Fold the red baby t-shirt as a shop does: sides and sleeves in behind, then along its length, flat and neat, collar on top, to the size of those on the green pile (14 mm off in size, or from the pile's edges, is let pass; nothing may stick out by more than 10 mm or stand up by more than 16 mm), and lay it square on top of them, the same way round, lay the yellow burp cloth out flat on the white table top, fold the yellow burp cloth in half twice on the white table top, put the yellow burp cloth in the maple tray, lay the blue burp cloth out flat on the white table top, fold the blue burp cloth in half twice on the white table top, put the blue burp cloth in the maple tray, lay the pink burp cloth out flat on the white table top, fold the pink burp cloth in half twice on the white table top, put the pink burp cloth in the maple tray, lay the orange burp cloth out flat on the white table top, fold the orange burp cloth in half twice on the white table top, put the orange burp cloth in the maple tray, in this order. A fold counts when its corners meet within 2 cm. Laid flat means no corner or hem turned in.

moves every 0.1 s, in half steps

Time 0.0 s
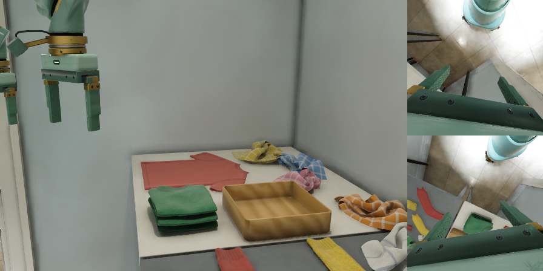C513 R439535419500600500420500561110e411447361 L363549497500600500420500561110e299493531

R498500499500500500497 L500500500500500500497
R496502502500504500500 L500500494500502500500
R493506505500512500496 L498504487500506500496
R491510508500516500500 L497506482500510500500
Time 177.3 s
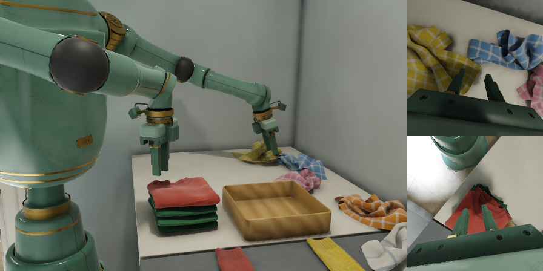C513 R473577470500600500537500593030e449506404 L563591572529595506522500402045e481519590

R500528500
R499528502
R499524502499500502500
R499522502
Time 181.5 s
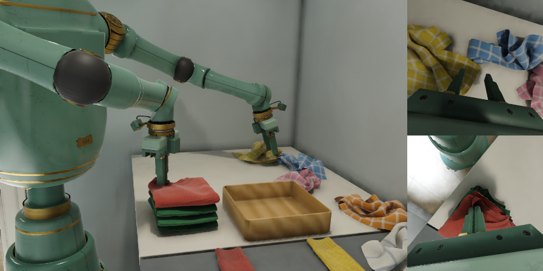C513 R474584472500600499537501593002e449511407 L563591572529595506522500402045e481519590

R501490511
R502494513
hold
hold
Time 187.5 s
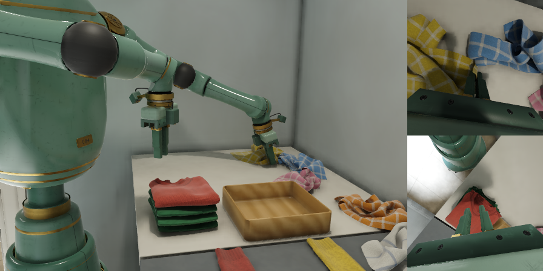C513 R473567476500600499537501593020e452500408 L564602572529595507522501402004e482524584

L498504499500500500506
hold
hold
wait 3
L499504502499500502503
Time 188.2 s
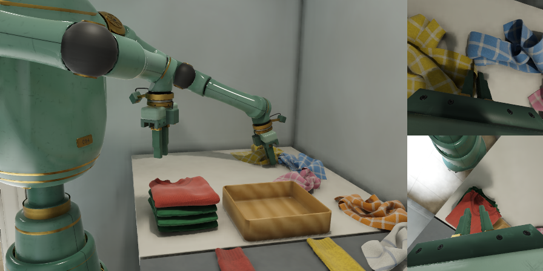C513 R473567476500600499537501593020e452500408 L564602572529595507522501402010e482524584

L499504502499500502503
L499504502500500500495
hold
L498504499500500500495
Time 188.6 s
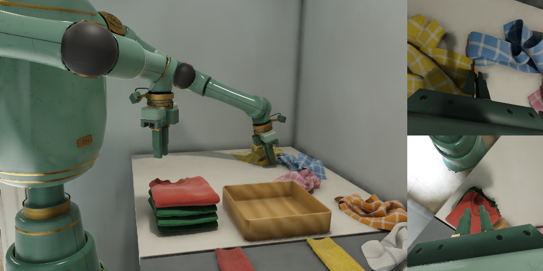C513 R473567476500600499537501593020e452500408 L564602572529595507522500402005e482524584

hold
hold
hold
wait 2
R498500496501494498500 L487494494502504501500
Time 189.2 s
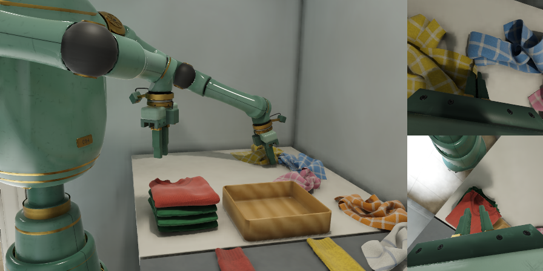C513 R473567476500600499537501593020e452500408 L564602572529595507521501402002e482524584

R495498493501490498500 L475486487506510502500
R494498492501488498500 L469478481507514504500
R492498491501486498500 L467474480509514505500
R493500489501484498500 L466472479510516506500
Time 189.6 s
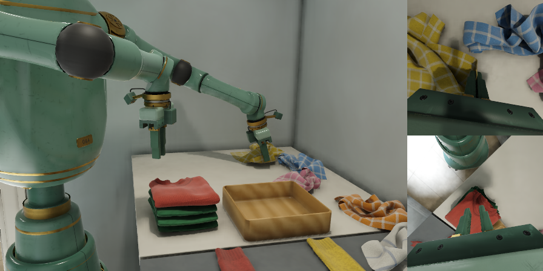C513 R472567475501600500528499596020e451500406 L558598569528595510513506401002e479522590

R493500486500482497504 L463474476510516506500
R492498488500480497500 L459480474510518506500
R492498488501480498500 L458484469512520508500
R490500487501480498500 L459488468511520509500
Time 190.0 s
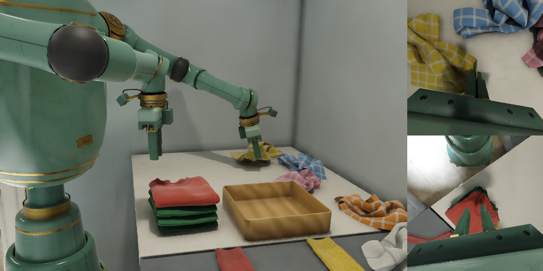C513 R470566472503600501514498599024e449501402 L549593563526596514498515401002e478519594

R490502487500480497500 L460492466509522511500
R493500486500478497500 L456494465509524511500
R492498485500476497504 L454494464512524510500
R489498485501476498500 L454496461512524510500
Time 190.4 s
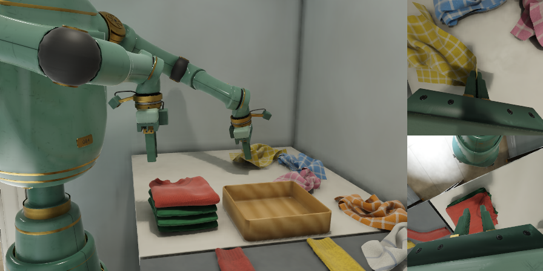C513 R469566469504600502496498600024e447502398 L540592555522596518480523405002e478519594

R490498487501476498500 L457496458511524512500
R490498487500476497500 L457496455511524512500
R489498485501476496500e486514480 L456498453511524512500
R489498485503476497500 L455498454511526512500
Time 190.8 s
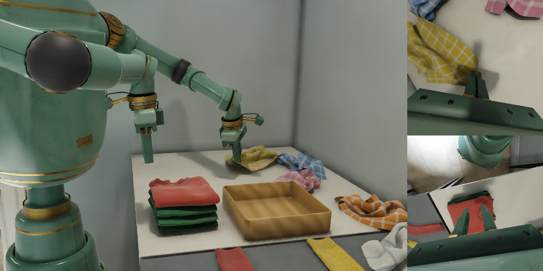C513 R466566465506600504475497597028e444504394 L529592544517596523458528414002e479521590

R490500484501476498504 L452498454511526512500
R492498485500476497500 L451498456511524512500
R490498487500474497500 L449500455512524510500
R489500485500474497500 L447502455508524506500
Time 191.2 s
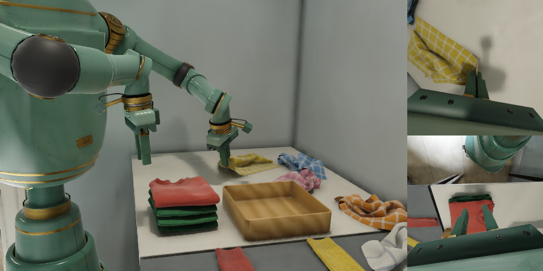C513 R464566462507600506457498590032e441506389 L518591534515595528440531426002e482524585

R489500485500476497500 L448504456503524503500
R490500487503478497500 L447506458502522501500
R492498488503478497504 L447510458500520500500
R490498487500478497500 L447512458500520500500
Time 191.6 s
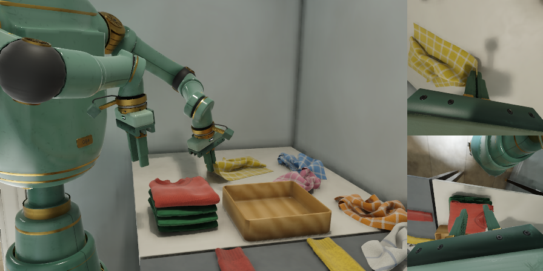C513 R462566459508599509441498581036e438507385 L506593525519595526429532437002e482527581

R490500487500478497500 L445514459499520502500
R491500489501478498500 L446516462499518502500
R491500489501480498500 L449516462500518500500
R492500488500482497500 L450516463500518500500
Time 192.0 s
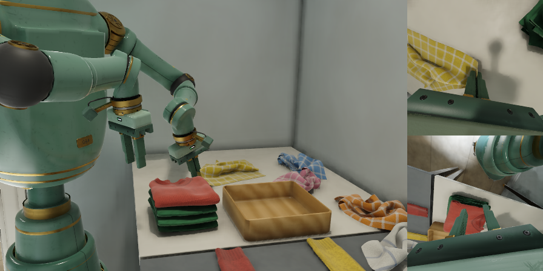C513 R460566456509599511429499570036e434508382 L494597516523595523420532448002e481533576

R493498489500482497500 L453514466500516500500
R494498492501484498500 L455514470500514500500
R494498492501486498504 L459512474498514499500
R494500492500486500500 L462512473498514499500
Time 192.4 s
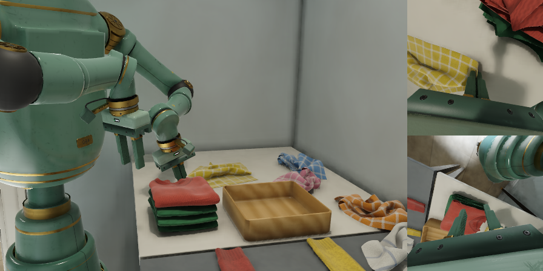C513 R459566454509599512421499561040e431509379 L485600509526595520415532457002e480537570

R495500493500488500500 L467510477500510500500
Re493508496 L479506488499506502500
L493502496
R500500500498500499500 L500500500500500500500
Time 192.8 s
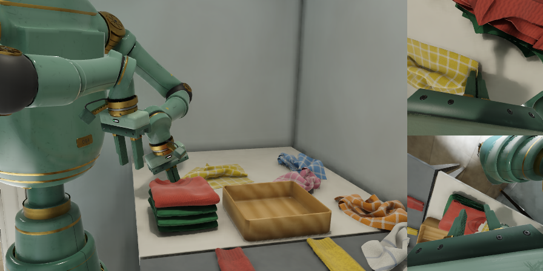C513 R459566453508599512419500558040e430510378 L481601507526595518414531460002e479540568

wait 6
L499500502
hold
hold
hold
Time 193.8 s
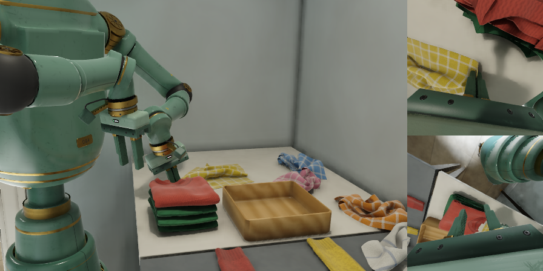C513 R459566453509599512418500558040e430510378 L481601507526595519414531460002e479540568

L497498500500500500514
L497498500500500500519
L496498502
L494496500500500500509
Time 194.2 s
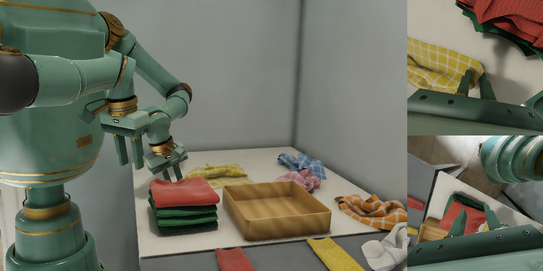C513 R459566453509599512418500558040e430510378 L481601507526595519414531460030e479540568

L493492499
L493486499
L492468501
L492450501
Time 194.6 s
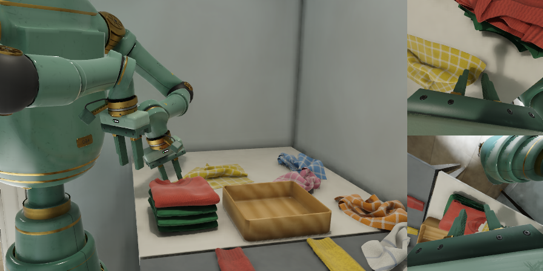C513 R459566453509599512418500558040e430510378 L479595507526595518414531460030e480539568

L494442500
L500438500
L506436500
L508436499
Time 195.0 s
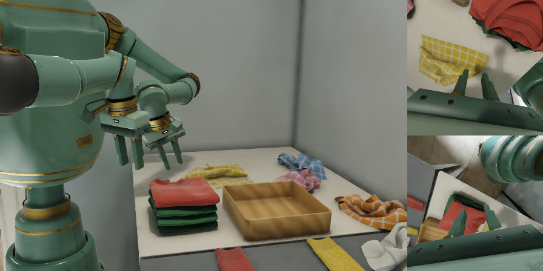C513 R459566453509599512418500558040e430510378 L479582507526595518414531460030e486531566

L510442501
L510450501
L506472500
L502492501
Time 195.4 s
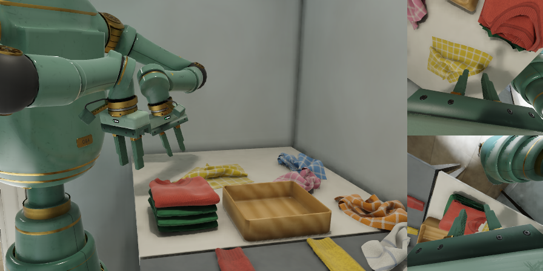C513 R459566453509599512418500558040e430510378 L481573507526595518414531460030e491523565

hold
hold
hold
L505498488498496499500
L517494465490486497500
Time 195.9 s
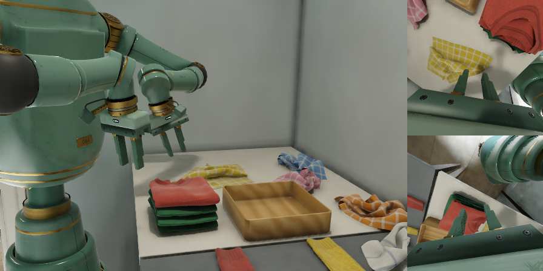C513 R459566453509599512418500558040e430510378 L482573505526595518415531457030e492523564

L531490432481472494500e498520462
L543486403473458495500e492536444
L548480384464444499500e487542429
L551474375461430506500e479546419
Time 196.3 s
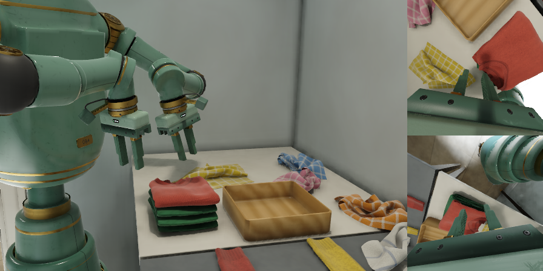C513 R459566453509599512418500558040e430510378 L492569483523597506438519424030e491529552

L548474378460422516500e470546415
L541480393464422524500e463546417
L529490410470424529500e457544421
L515502429477430533500e454536430
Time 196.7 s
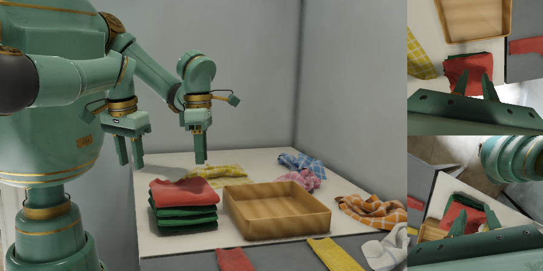C513 R459566453509599512418500558040e430510378 L500566461503599490491491401030e483538533

L505510447483442533500e458530444
L498514465490458528500e467522459
L496512481494474519500e478514476
L498504493496488507500
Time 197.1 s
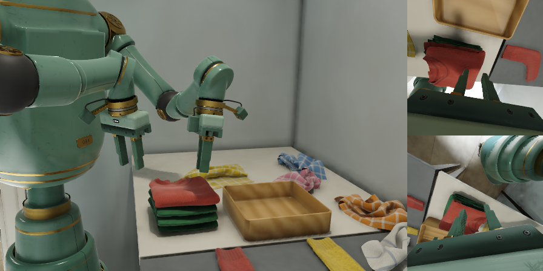C513 R459566453509599512418500558040e430510378 L499569454488598483519486403030e477542524

L498500499
hold
hold
hold
B500500503
